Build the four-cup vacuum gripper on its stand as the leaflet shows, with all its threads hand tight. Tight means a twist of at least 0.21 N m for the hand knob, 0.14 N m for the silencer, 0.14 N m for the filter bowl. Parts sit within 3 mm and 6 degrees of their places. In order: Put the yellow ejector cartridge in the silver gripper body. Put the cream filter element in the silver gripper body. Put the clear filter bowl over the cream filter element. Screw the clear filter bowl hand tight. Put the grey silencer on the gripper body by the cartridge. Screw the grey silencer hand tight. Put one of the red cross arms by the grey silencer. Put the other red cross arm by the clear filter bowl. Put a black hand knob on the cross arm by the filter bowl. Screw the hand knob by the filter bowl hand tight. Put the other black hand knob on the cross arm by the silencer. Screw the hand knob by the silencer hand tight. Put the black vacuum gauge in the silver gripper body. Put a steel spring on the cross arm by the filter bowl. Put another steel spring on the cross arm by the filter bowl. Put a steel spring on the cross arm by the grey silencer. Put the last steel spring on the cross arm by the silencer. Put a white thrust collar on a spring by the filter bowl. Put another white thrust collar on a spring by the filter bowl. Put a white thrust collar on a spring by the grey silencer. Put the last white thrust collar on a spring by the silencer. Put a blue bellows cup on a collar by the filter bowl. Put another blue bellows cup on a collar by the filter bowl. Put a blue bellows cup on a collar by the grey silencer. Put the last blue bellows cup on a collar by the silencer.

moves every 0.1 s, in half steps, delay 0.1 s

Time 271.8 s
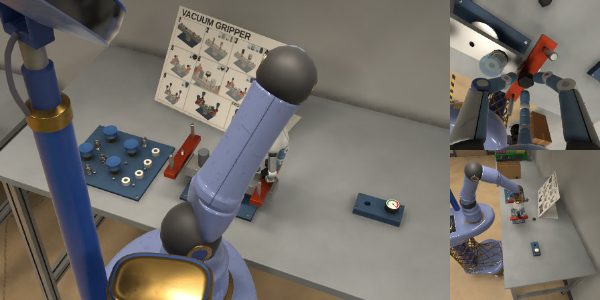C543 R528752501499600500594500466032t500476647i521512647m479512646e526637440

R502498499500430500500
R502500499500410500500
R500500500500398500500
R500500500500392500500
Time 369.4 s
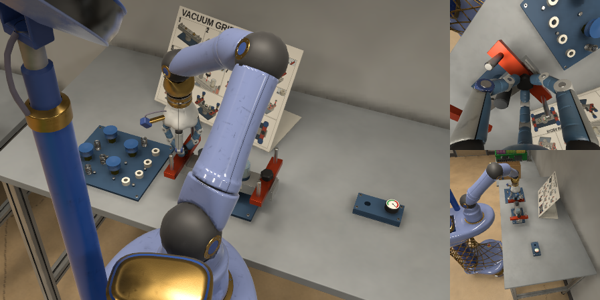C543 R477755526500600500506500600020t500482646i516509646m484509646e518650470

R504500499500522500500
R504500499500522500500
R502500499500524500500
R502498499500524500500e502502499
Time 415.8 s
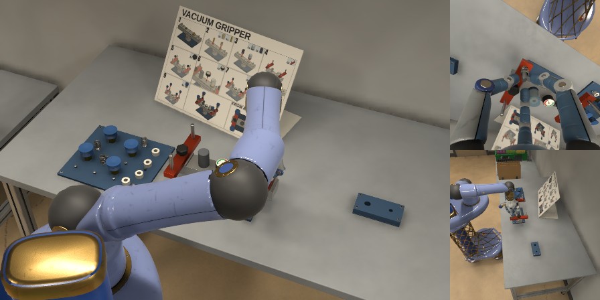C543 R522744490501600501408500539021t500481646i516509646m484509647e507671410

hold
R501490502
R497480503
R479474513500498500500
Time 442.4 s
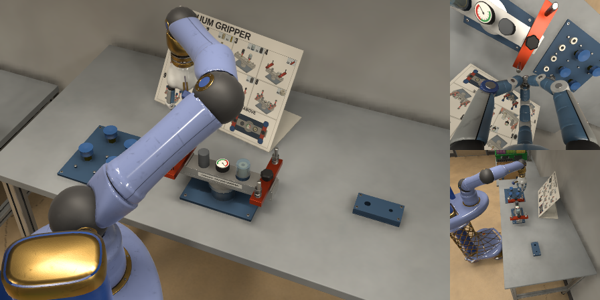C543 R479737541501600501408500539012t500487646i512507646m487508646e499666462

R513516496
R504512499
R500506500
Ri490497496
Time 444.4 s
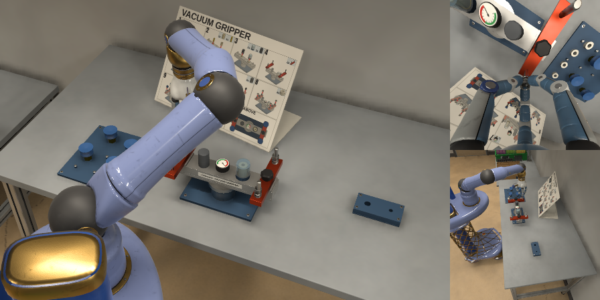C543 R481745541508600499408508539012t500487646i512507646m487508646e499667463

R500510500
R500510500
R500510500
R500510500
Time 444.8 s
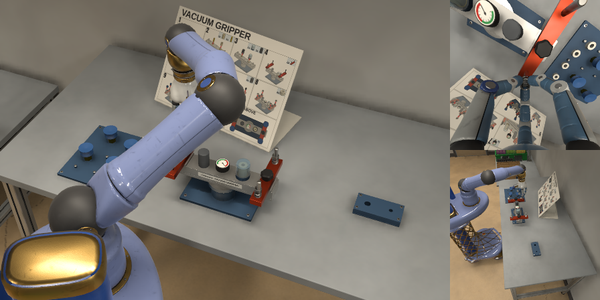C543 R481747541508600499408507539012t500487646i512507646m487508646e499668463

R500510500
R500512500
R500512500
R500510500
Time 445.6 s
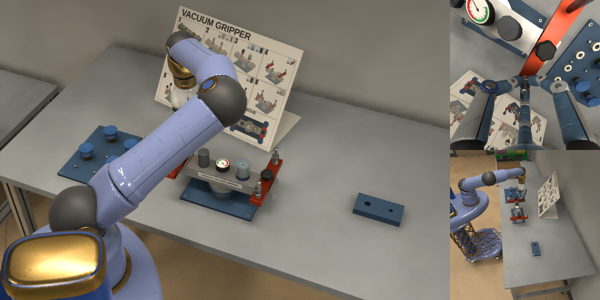C543 R481752541508600499408507539012t500487646i512507646m487508646e500670464

R500504500
R500504500
R500504500
R500504500t499506497m512494493
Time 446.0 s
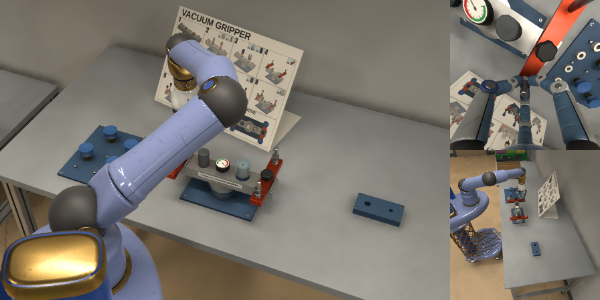C543 R481753541508600499408507539012t500487646i512507646m487508646e500670465

R500504500
R500504500
hold
R500502500
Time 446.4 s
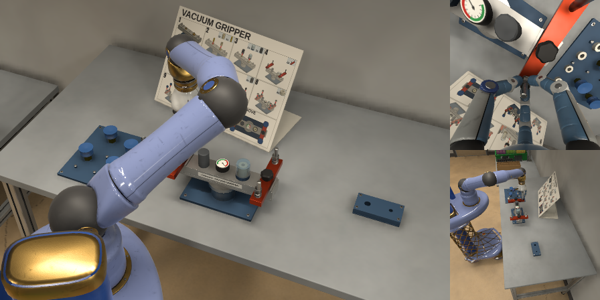C543 R481754541508600499408507539011t500487646i512507646m487508646e500671465

R500504500
R499506498
R500500500
hold
hold
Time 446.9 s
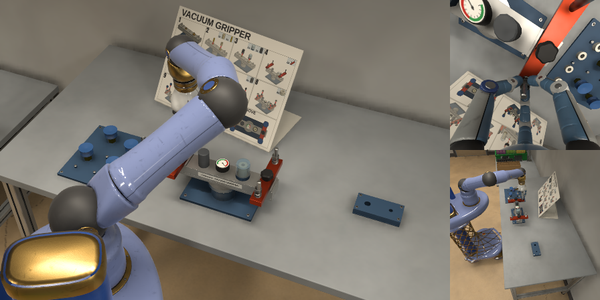C543 R481754541508600500408507539011t500487646i511507646m487508646e500671465

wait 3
Rt499505498i492497496m510495495
Rt500502499i496499498m504498498
Rt500499500i501500500m499500500
Rt500499500i501501500m499501500
Rt500498500i502501500m499501500
Rt500498500i502501500m499501500
Rt500497500i503502500m498501500
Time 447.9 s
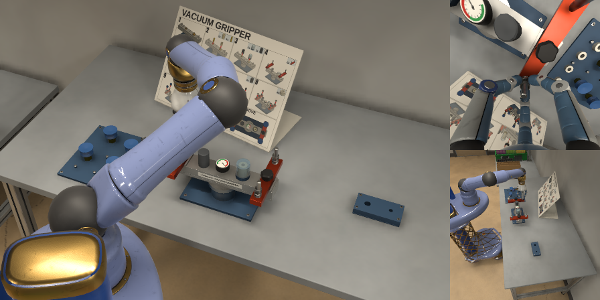C543 R481754541508600499408507539015t500485646i513508646m485509646e500671465

Rt500497500
Rt500497500i503501500
hold
Rt500498500
R500496500
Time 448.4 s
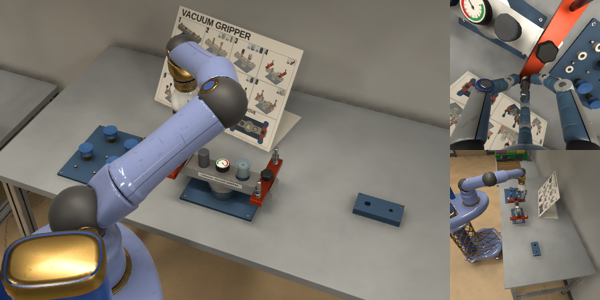C543 R481754541508600499408507539022t500481646i517510646m483510646e500671465

R500490500
R500484500
R500480500
R500476500
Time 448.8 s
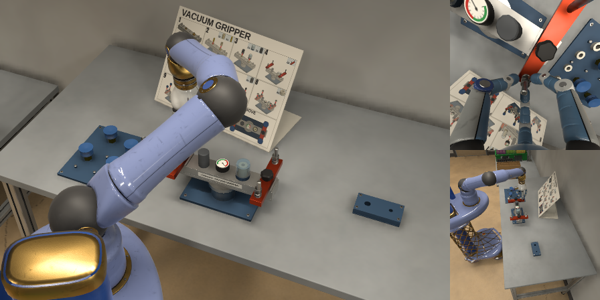C543 R481752541508600500408507539023t500480646i517510646m483510646e500670464

R500470500
R500468500
R500468500
R500478500
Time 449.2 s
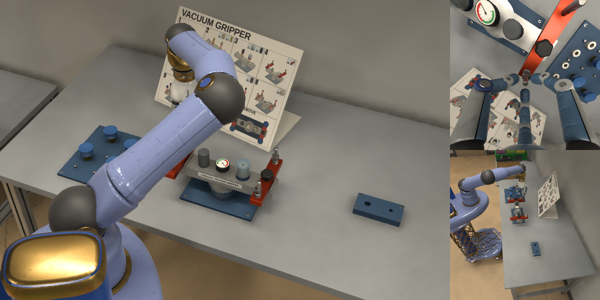C543 R481746541508600500408507539023t500480646i517510646m483510646e499667463

R500490500
hold
hold
R500492500
R497484503500502500500
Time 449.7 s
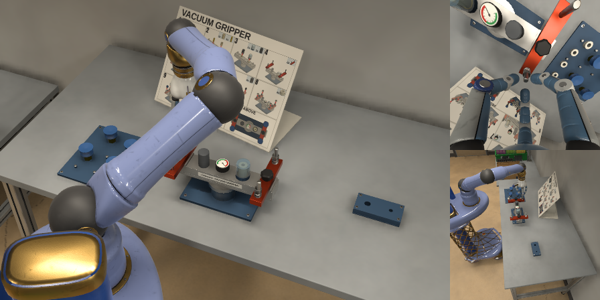C543 R481744541508600500408507539023t500480646i517510646m483510646e499666463

R479482513500510500500
R459484523499520502500
R441492533499528502500
R431502540501532504500
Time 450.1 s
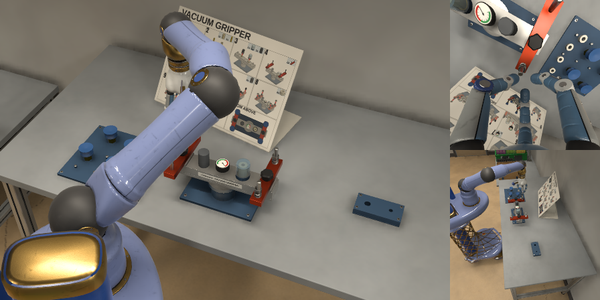C543 R477740543507600499411507545023t500480646i517510646m483510646e496665466

R425510543503534503500
R427518541503536503500
R432530537503534503500
R438542536503534503500
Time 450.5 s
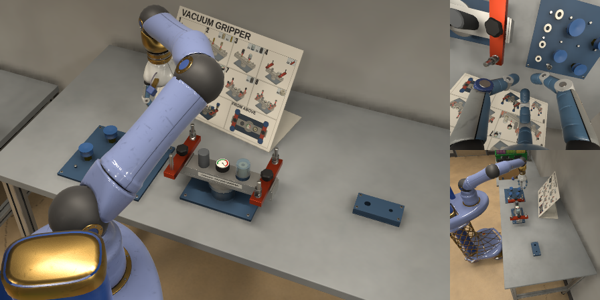C543 R462742552505600498425505566023t500480646i517510646m483510646e489666477

R445554531504534505500
R449564526504534505500
R460570518503528503500
R469574516502522501500
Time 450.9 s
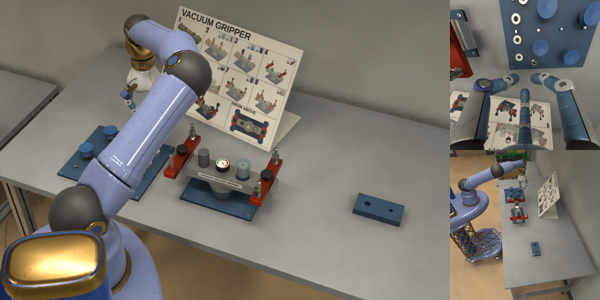C543 R450753558502600499444502583023t500480646i517510646m483510646e483671487

R484568509502512501500
R493560504502504501500
R498544501
R500526500
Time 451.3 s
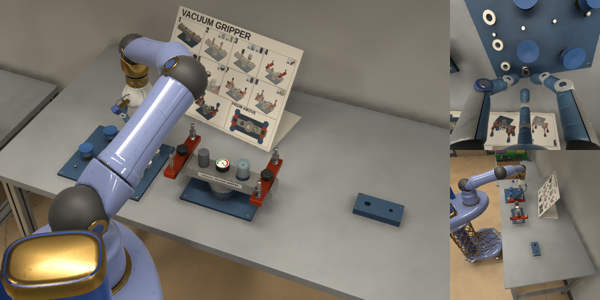C543 R446768561501600499453501588023t500480646i517510646m483510646e481678492

R500512500
hold
hold
hold
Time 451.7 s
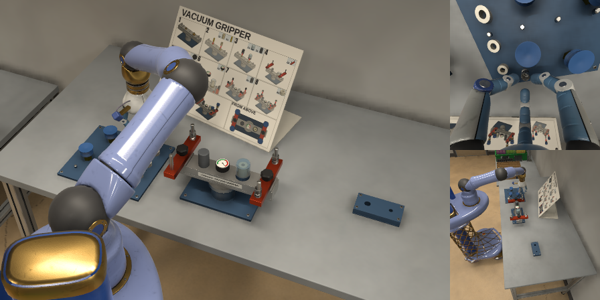C543 R446772561501600500453500588023t500480646i517510646m483510646e481680493

R500500500
R500504500
R500510500
R500512500
R500512500
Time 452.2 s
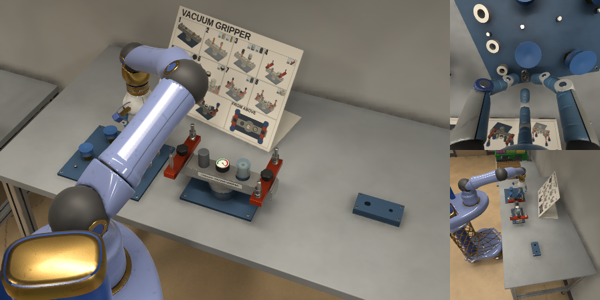C543 R446773561501600500453500588023t500480646i517510646m483510646e481680493

R500512500
R500512500
R500510500
R499510498
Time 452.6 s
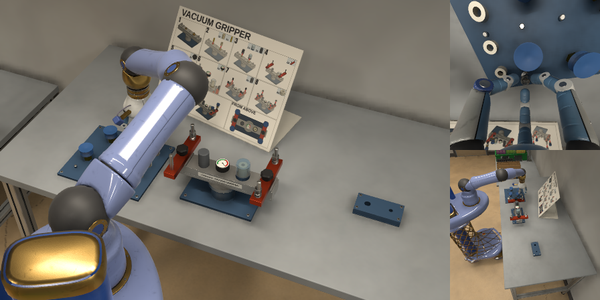C543 R446776561500600500453500588023t500480646i517510646m483510646e482682494

R499510498
R500510500
R500510500
R500508500
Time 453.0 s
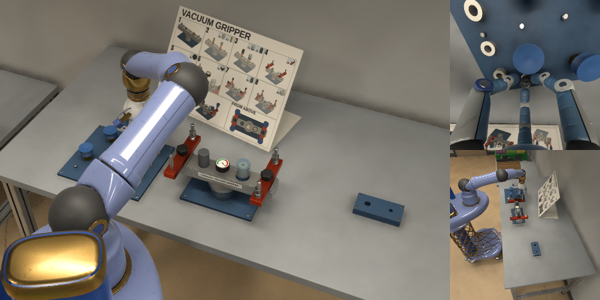C543 R446778561501600500453500588023t500480646i517510646m483510646e482683494

R500504500
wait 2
Rt500503500i497499500m502499500
Rt500504500i496498500m503498500
Rt500504500i496498500
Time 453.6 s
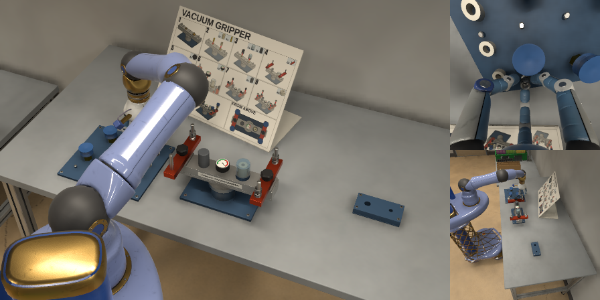C543 R446779561501600500453500588021t500481646i516509646m483510646e482683494

Rt500504500i496498500m503498500
Rt500504500i496498500m503498500
Rt500504500i498499500m504498500
Rt500502499i497498498m503499499
Rt500504497i492495495m507496496
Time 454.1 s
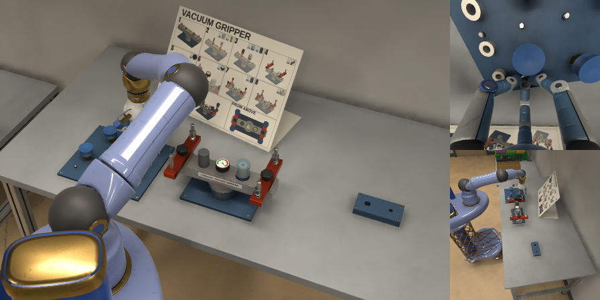C543 R446779561501600500453500588014t500485647i513508647m486508647e482683494

Rt500508496i488493493m511494494
Ri489494494m510494494
Rm509495495
hold
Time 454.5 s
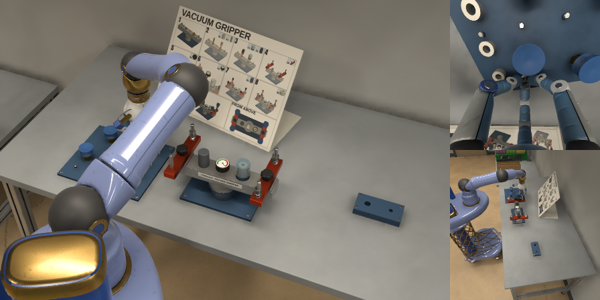C543 R446779561501600500453500588012t500486646i512507646m487507646e482683494

Rt500507496
hold
hold
hold
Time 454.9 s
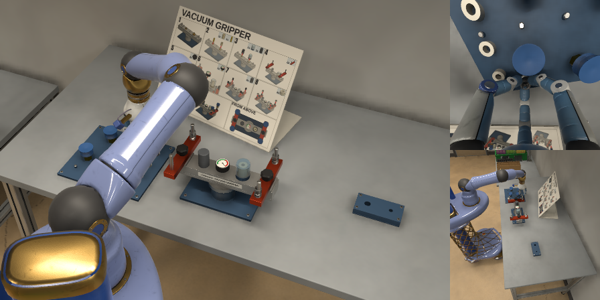C543 R446779561501600500453500588012t500486646i512507646m487507646e482683494

R500494500
R500484500
R500470500
R500454500
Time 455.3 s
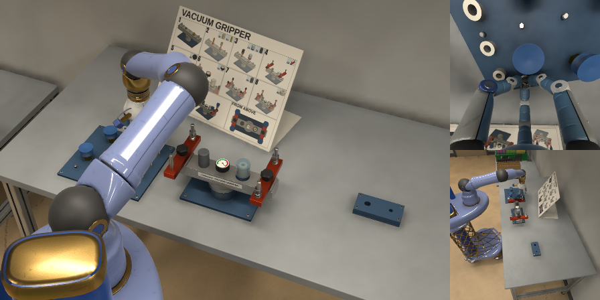C543 R446777561500600500453500588012t500486646i512507646m487507646e482683494

R502436499
R502422493500496500500
R507412483500484500500
R514408471500474500500
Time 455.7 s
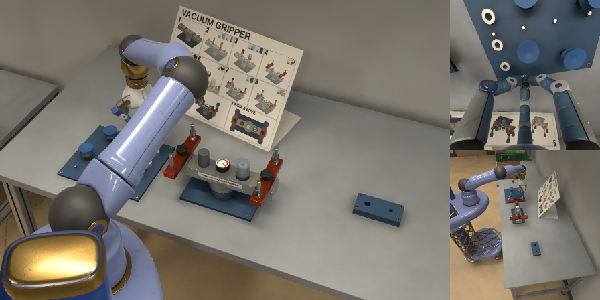C543 R446765560501600500452500588012t500486646i512507646m487507646e482676491

R521410458500470500500m510496495
R526418448498468499500
R530430441498468499500
R534442433498468501500
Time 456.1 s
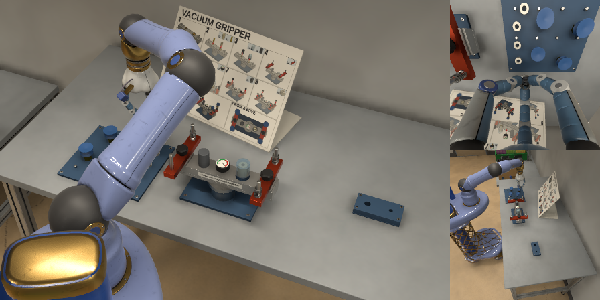C543 R450746552501600501435500576012t500486646i512507646m487507646e486665480

R539456421498468501500
R543470414498468501500
R544486411498468501500
R544496411498468501500e538498413
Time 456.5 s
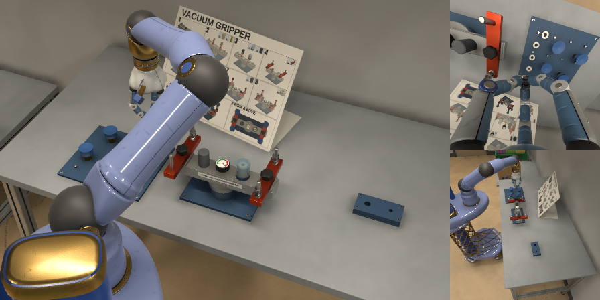C543 R457736536501600502419500559012t500486646i512507646m487507646e493658462

R543502414498472501500e535506416
R537504422498478501500e529508422
R529510437496486499500
R523516453
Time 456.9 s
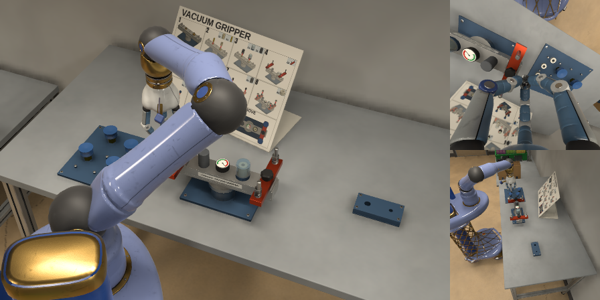C543 R466736519501600502409500541012t500486646i512507646m487507646e500658444

R513518475
R506516492
hold
hold
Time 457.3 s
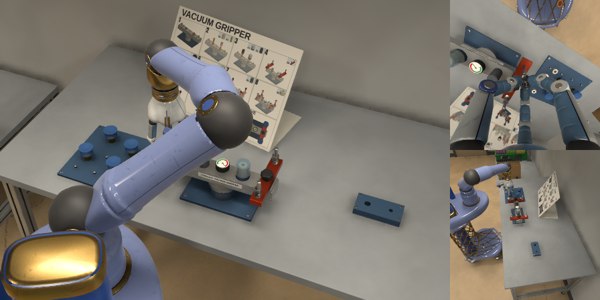C543 R469739512501600500408501539012t500486646i512507646m487507646e501659438

R500500500
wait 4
R502502499
R502504499
R502508499
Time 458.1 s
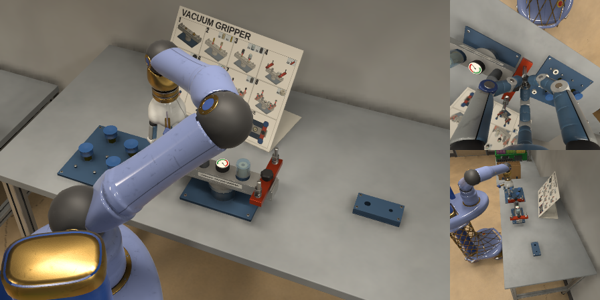C543 R469740512501600500408501539012t500486646i512507646m487507646e502659439

R502510499
R500512500
R500510500
R500510500
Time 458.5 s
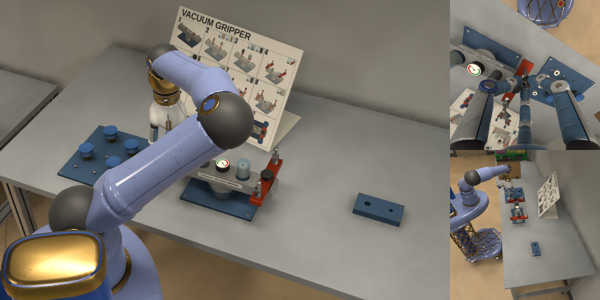C543 R469742512501600500408501539012t500486646i512507646m487507646e502660439

R500510500
R500510500t500506497
R500512500
R499512498
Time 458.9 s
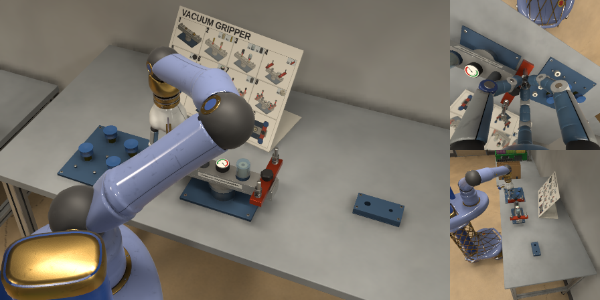C543 R469744512501600500408501539012t500486646i512507646m487507646e502661440

R499512498
R500512500
R501512502
R502510499
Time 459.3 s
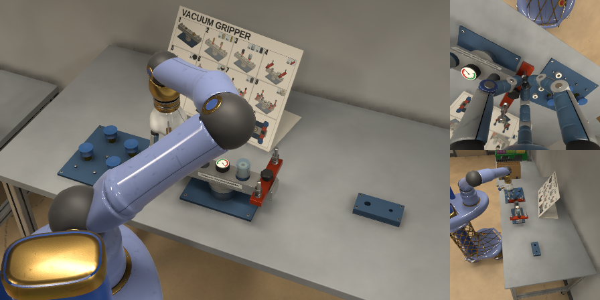C543 R469747512501600500408501539012t500486646i512507646m487507646e503661440

R502510499502500499500
R500510500
R501510502
R500512500
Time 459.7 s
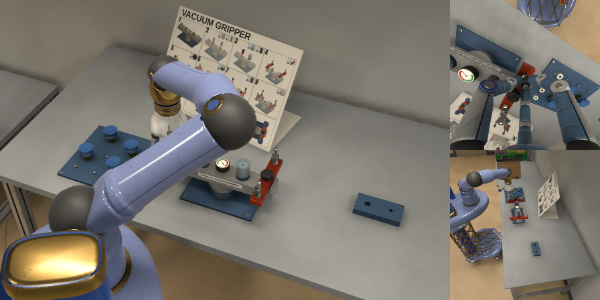C543 R470750512501600501408501539012t500486646i512507646m487507646e503662441

R500512500
R500510500
R500508500
R500506500
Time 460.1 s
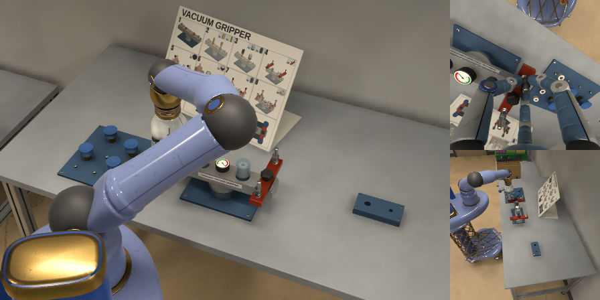C543 R470752512501600501408501539012t500486646i512507646m487507646e504663442

R500504500
R500504500
R500504500
R498504501
